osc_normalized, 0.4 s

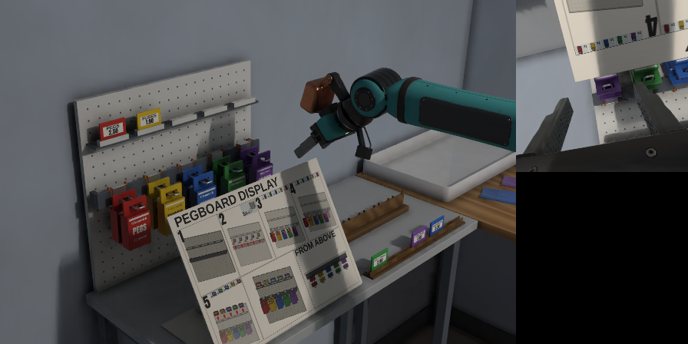R 669 135 1122, 70 12 -70, -17 99 0, 70. Camera -416 1041 1672, 75 -53 -40, -57 -82 0

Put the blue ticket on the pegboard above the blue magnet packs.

[-0.161, -0.490, -0.259, 0.000, 0.000, 0.000, -0.27]
